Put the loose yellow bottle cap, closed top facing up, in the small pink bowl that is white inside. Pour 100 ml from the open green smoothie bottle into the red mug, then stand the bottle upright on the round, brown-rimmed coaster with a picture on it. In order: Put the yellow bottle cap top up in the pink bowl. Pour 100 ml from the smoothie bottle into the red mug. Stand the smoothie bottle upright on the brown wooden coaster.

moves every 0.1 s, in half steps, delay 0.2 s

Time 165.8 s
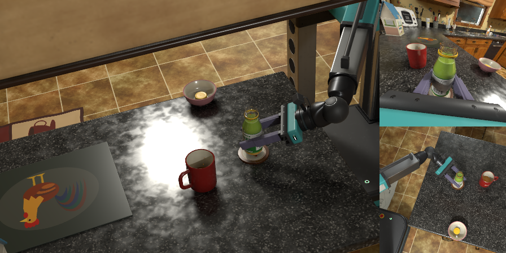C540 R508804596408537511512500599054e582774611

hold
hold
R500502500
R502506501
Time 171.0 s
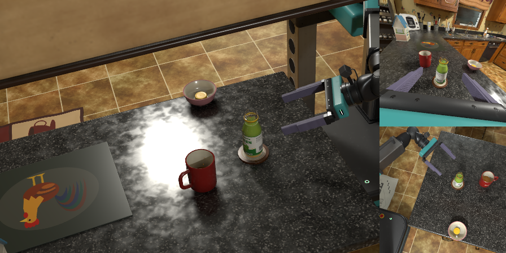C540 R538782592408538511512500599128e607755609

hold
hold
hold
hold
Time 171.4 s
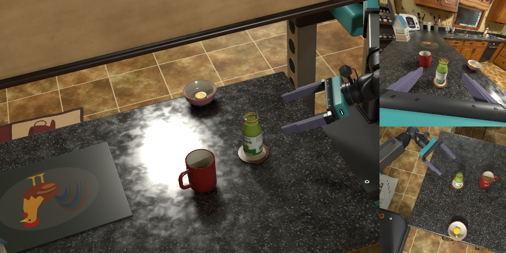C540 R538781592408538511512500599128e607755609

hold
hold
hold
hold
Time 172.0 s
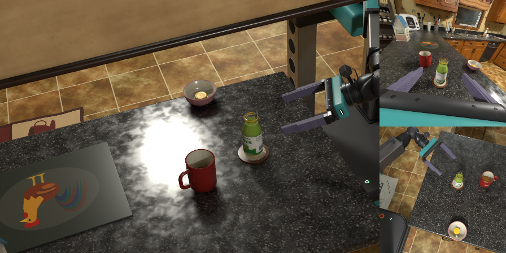C540 R538781592408538511512500599128e607755609

done
